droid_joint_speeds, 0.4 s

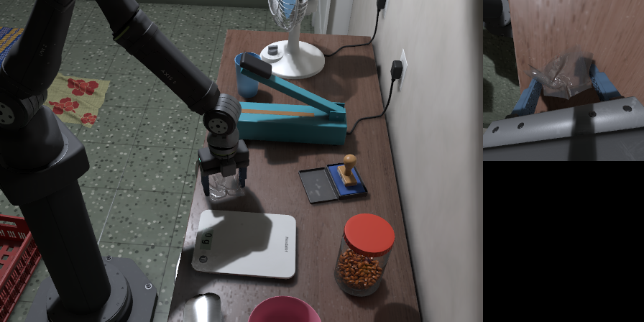R joints -37 40 96 0 44 59, 419 306 832, 0 0 -100, 36 93 0, 79. Camera 1104 -221 1759, -55 46 -70, 64 77 0

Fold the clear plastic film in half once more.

[0.01, -0.01, -0.01, 0.00, 0.01, -0.01, 0.09]
